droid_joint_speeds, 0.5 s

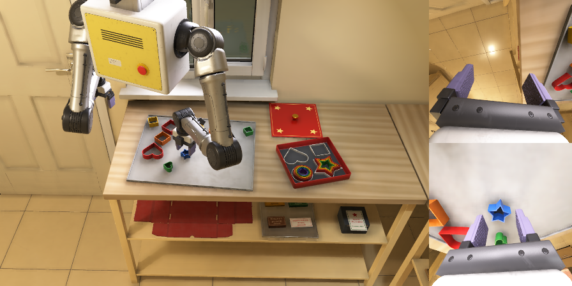R joints -31 25 -47 121 -7 -83 62, 70 -120 55, 0 0 -100, -17 -99 0, 55. L joints -42 -9 25 138 10 -97 -23, 111 324 148, 0 0 -100, 0 -100 0, 94. Torso joints 653. Base. Camera -1067 -747 1319, 66 29 -69, 40 -92 0

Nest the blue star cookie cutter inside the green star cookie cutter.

[0.02, -0.02, 0.01, -0.12, 0.01, 0.10, 0.00, 0.42, 0.00, 0.00, 0.00, 0.00, 0.00, 0.00, 0.00, 0.00, 0.000, 0.000, 0.000, 0.000]
